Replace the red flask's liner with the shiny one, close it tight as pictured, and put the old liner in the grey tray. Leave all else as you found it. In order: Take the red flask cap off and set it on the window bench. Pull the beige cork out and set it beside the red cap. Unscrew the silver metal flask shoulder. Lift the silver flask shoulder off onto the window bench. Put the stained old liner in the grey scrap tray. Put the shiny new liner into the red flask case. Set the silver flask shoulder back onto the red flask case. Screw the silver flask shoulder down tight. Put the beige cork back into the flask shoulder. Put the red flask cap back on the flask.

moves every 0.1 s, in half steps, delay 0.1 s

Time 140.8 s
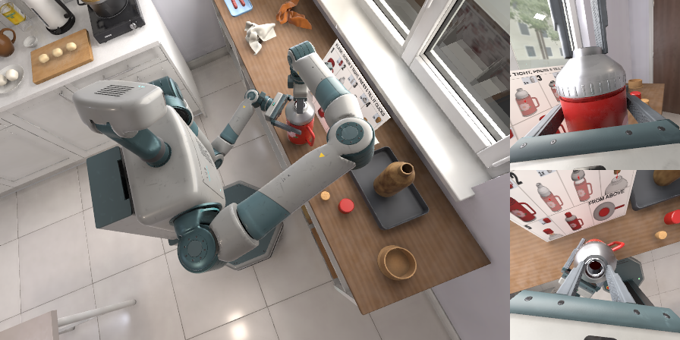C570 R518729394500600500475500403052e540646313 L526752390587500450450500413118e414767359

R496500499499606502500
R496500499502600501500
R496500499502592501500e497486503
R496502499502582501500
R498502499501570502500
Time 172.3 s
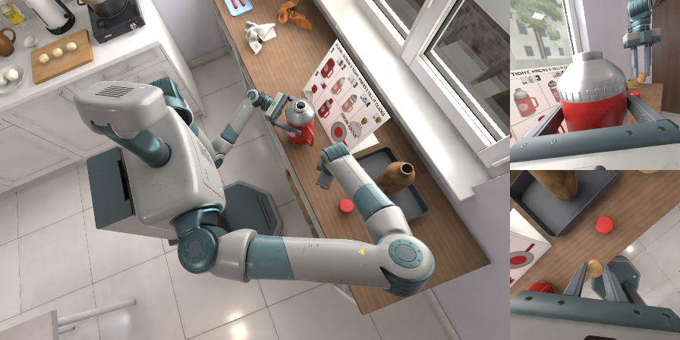C570 R538749324500600500450500413037e557645250 L526752389586500449449500414118e414768360

R477414570
R477418572
R477422579
R477424585
R474424588e483458580
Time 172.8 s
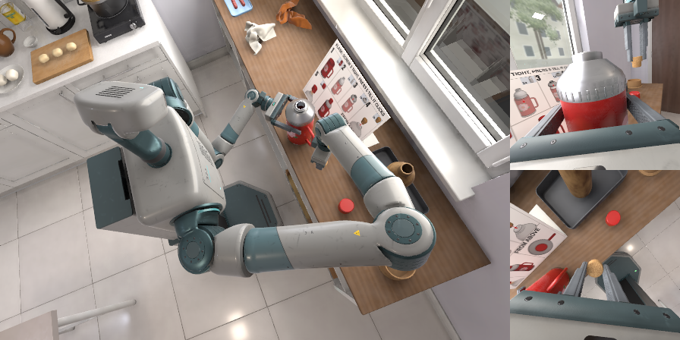C570 R534732339500600499450500413037e555635263 L526752389586500449449500414118e414768360

R473426592
R472432596
R473442598
R471456598
R468470597e469490591
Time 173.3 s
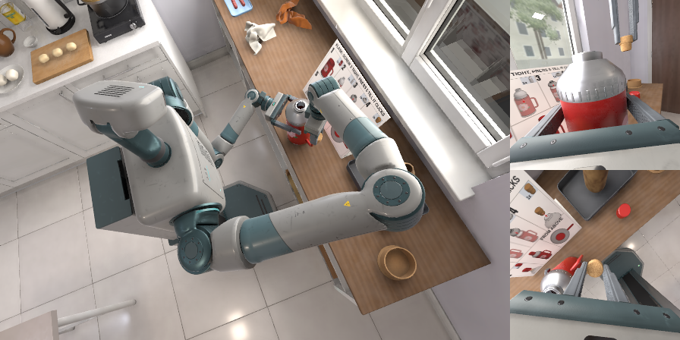C570 R529718358500600499450499413037e550629282 L526752389586500449449500414118e414767359

R465484600
R465492604
R464496610
R466498611
R467500599
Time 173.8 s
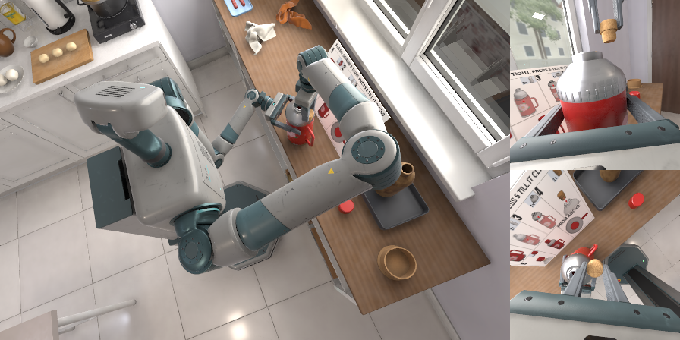C570 R523715380500600499450499413037e542630303 L526752389586500449449500414118e414768359

R473504580502500499500
R480512555
R489522532
R494520515
hold
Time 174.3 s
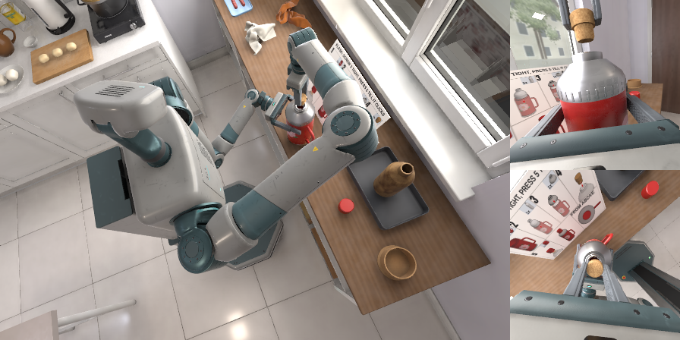C570 R518718394500600499450500413037e537634314 L526752389586500449449500414118e414768359

hold
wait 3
R499498496
R500498494
hold
hold
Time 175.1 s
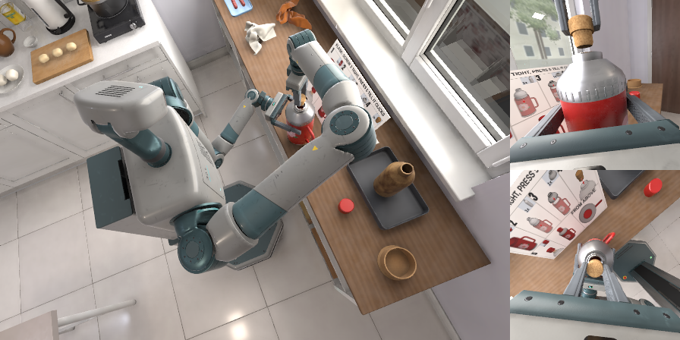C570 R518719395500600500450500413037e537634314 L526752389586500449449500414118e414768359

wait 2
R499500498
R501502496
R502504494
R500506492
R500506494
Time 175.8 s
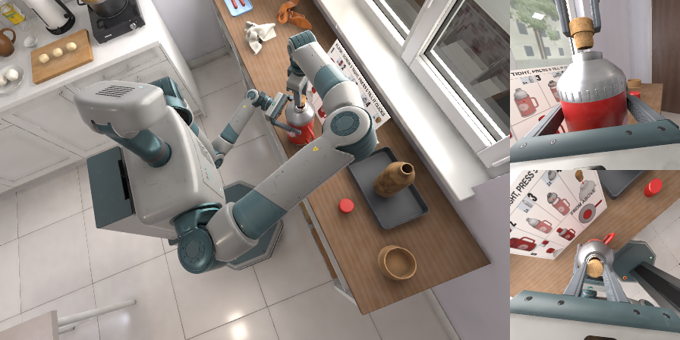C570 R518720394500600500450500413037e538634313 L526752389586500449449500414118e414768359

R499506496
R499506498
R499506498
R499508498
R499508498
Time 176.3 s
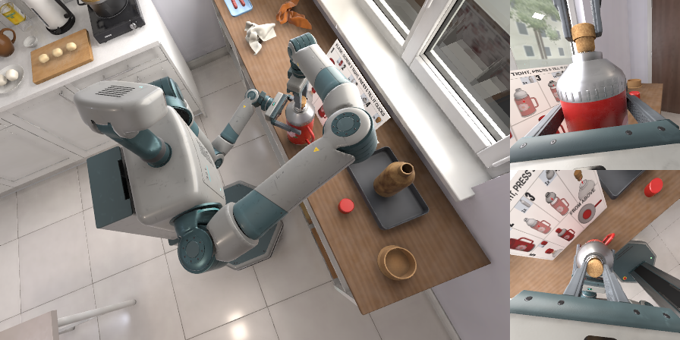C570 R519721394500600500450500413037e538635313 L526752389586500449449500414118e414768359

R499508498e499500502
R497508497
R497506497
R499508498
R501508496
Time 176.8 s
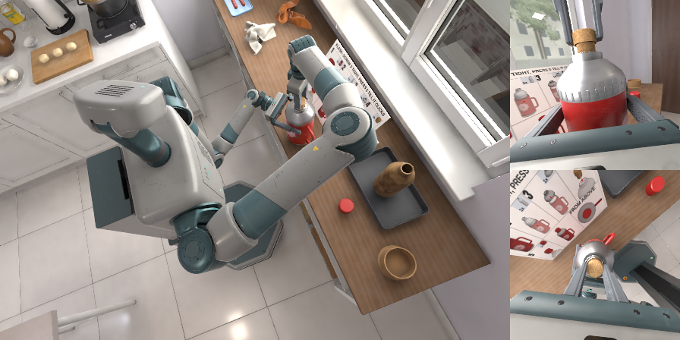C570 R518723394500600500450500413037e538635314 L526752389586500449449500414118e414767359

R501508496
R501508496
R499508496
R499506496
R499506496
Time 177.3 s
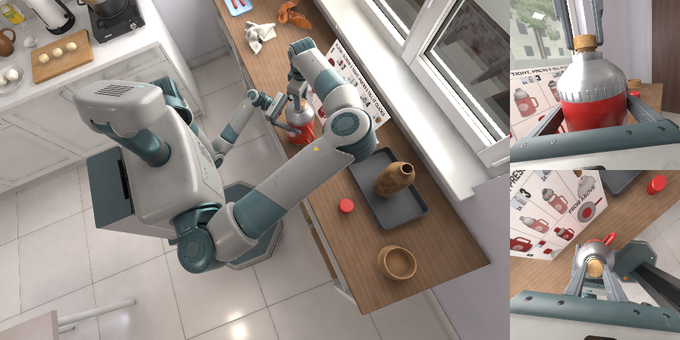C570 R518725394500600500450500413037e538637314 L526752389586500449449500414118e414767359

hold
R499504498
hold
R499504498
hold
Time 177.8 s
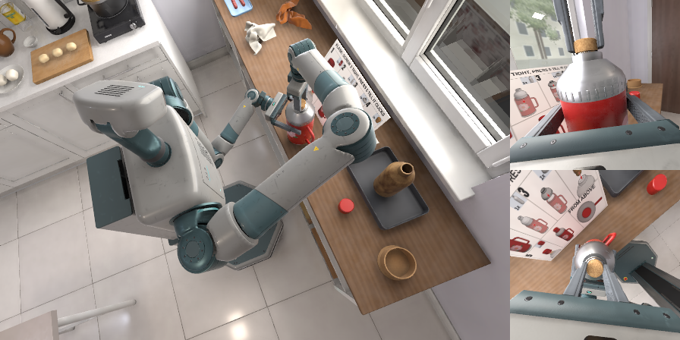C570 R518726394500600500450500413037e538637314 L526752389586500449449500414118e414767359

R499502496
R501502496
hold
R501504498
hold
R501506496
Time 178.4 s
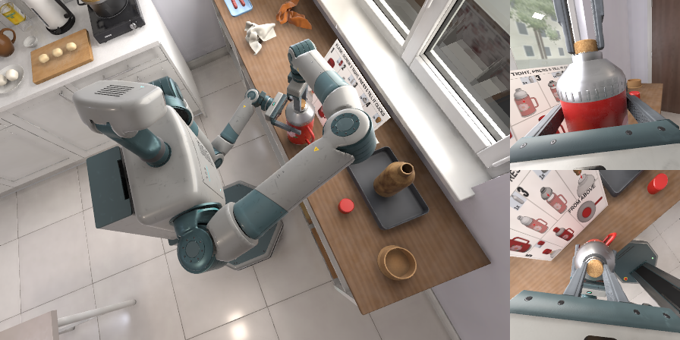C570 R518727394500600500450500413037e538638314 L526752389586500449449500414118e414767359

hold
R501508496
R501510496
R501512496
R499498498
R499498496
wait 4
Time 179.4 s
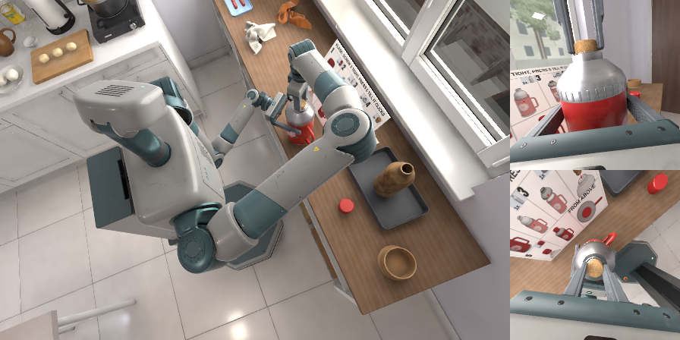C570 R518727394500600500450500413037e538638314 L526752389586500449449500414118e414767359

R501498496500500500524
hold
hold
hold
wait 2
R497476497500500500524
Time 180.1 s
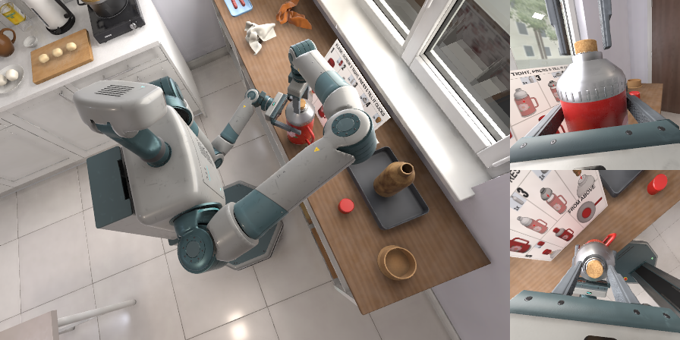C570 R519727394500600500450500413061e538638314 L526752390586500449449500414118e414767359

R500454494
R505444483
R515454463
R529466429
R541476402
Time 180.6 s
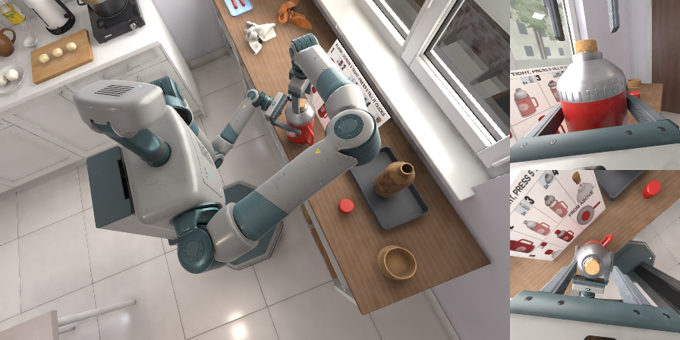C570 R521718389500600500450500413085e540632308 L526752390586500449449500414118e414767359

R548486387
R546496386e543486396
R544510392
R545520396
R549528398
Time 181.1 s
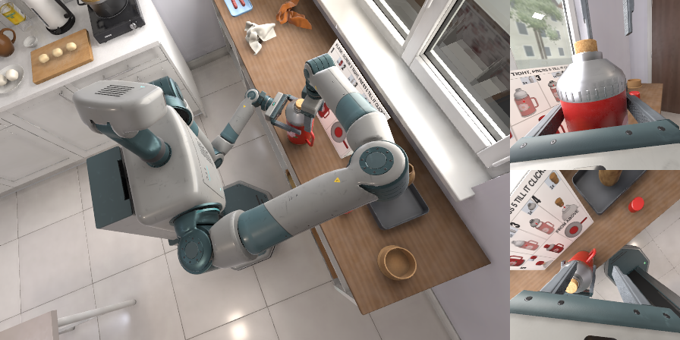C570 R530718367500600500450501413085e549630286 L526752390586500449449500414118e414767360

R551532398
R550536400
R548542401e521522408
R545546405
R544550407
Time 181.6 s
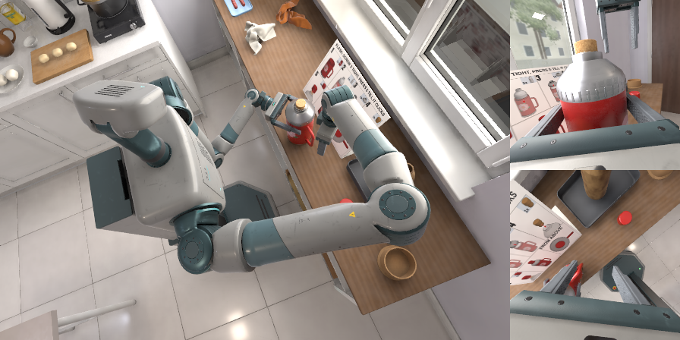C570 R541726347500600500451500413085e555634266 L526752390586500449449500414118e414767360

R546552407
R550556408
R545556411
R538558413e503534424
R537560417
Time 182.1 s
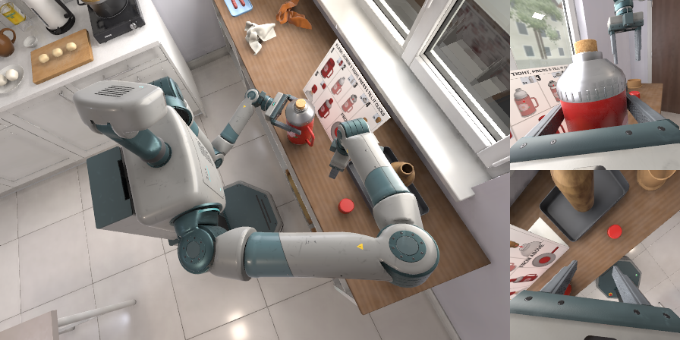C570 R551738328500600500451500413085e556642248 L526752389586500449449500414118e414767360

R536566419
R536576419
R539580418 L501498498
R536584419
R533586422e492548443
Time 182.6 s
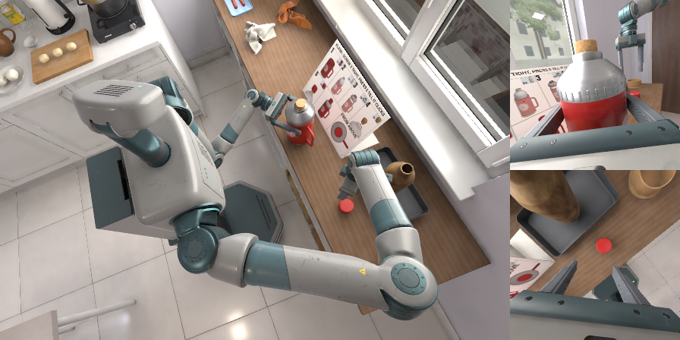C570 R559754311500600500451500413085e556651234 L526752389586500449449500414118e414767359

R525588436
R516592453
R507592475
R501590488
R498574499e505542520
